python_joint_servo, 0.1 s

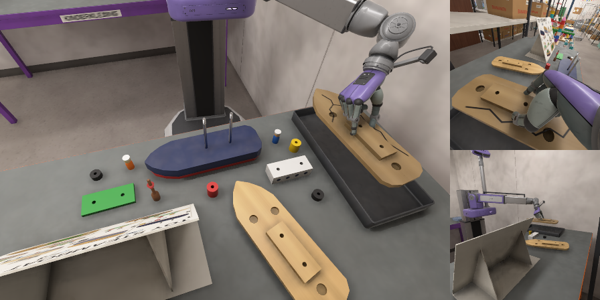R joints -36 84 224 -45 -77 128, 754 340 150, 47 15 -87, 27 -96 -2, 22, tips 18 17 122, 14 76 123, 7 32 70, -8 28 65, -17 31 56. Torso joints 709. Base. Camera 1102 -80 574, -61 11 -79, 17 99 1
arm.servo_j([-0.630, 1.474, 0.224, -0.787, -1.340, 2.241])
arm.gripper.move(0.022)
arm.move_thumb(0.018, 0.017, 0.122)
arm.move_index(0.014, 0.076, 0.123)
arm.move_middle(0.007, 0.032, 0.070)
arm.move_ring(-0.008, 0.028, 0.065)
arm.move_little(-0.017, 0.031, 0.056)
torso.move(0.709)
base.move(0.000, 0.000, 0.000)

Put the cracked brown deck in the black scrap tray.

arm.servo_j([-0.662, 1.448, 0.260, -0.794, -1.414, 2.350])
arm.gripper.move(0.006)
arm.move_thumb(0.021, 0.046, 0.113)
arm.move_index(0.018, 0.047, 0.117)
arm.move_ring(-0.008, 0.029, 0.063)
arm.move_little(-0.017, 0.031, 0.057)
